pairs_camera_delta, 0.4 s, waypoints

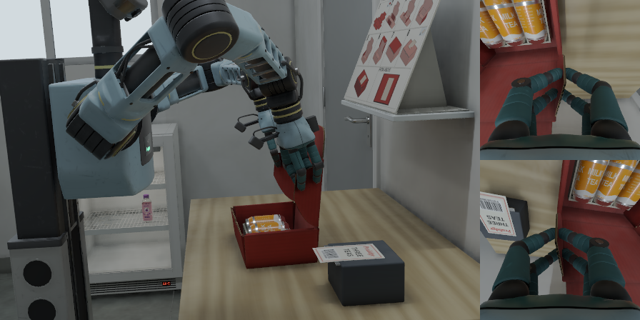R 137 42 1141, 30 92 25, -26 -18 95, 0, tips 18 -10 129, 19 4 127, -19 9 128, -19 -5 128. L 110 2 1365, 31 94 15, 2 -17 99, 0, tips 18 11 129, 19 -3 127, -19 -10 129, -19 5 127. Base. Camera 433, -5 -98 -18

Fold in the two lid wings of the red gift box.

R: position x=-3 y=+0 z=+5 rotation rx=-0.3 ry=+9.3 rz=+2.0 thumb thumb_x=+1 thumb_y=+5 thumb_z=-2 index index_x=+0 index_y=-3 index_z=-2 middle middle_x=+0 middle_y=-10 middle_z=-5 ring ring_x=+0 ring_y=+4 ring_z=-2 | L: position x=-4 y=+4 z=-12 rotation rx=+0.4 ry=-7.8 rz=-0.4 thumb thumb_x=+0 thumb_y=-9 thumb_z=-4 index index_x=+0 index_y=+7 index_z=-4 middle middle_x=+0 middle_y=+17 middle_z=-8 ring ring_x=+0 ring_y=-7 ring_z=-4 | base forward=+0 left=+0 turn_left=+0.0
